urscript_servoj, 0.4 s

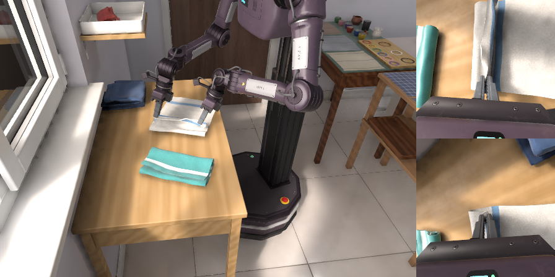R joints 9 10 -31 88 -18 -72 88, 505 -64 814, 33 5 -94, -57 -78 -24, 4. L joints 15 37 -76 112 6 -71 35, 346 52 813, 43 -4 -90, -57 -79 -24, 4. Torso joints 823. Base. Camera 707 1032 1577, -29 -72 -64, -93 37 0
servoj([0.1586, 0.1772, -0.5386, 1.5349, -0.3188, -1.2512, 1.5356]) # right
rq_move(245) # right
servoj([0.2543, 0.6482, -1.3223, 1.9524, 0.1090, -1.2445, 0.6087]) # left
rq_move(246) # left
set_torso([0.823])
set_base([0.000, 0.000, 0.0000])

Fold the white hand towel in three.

servoj([0.1340, 0.2059, -0.5469, 1.5390, -0.3030, -1.2106, 1.5351]) # right
rq_move(240) # right
servoj([0.3086, 0.6186, -1.4247, 1.9095, 0.1743, -1.2497, 0.6135]) # left
rq_move(255) # left
set_base([0.000, 0.000, 0.0001])
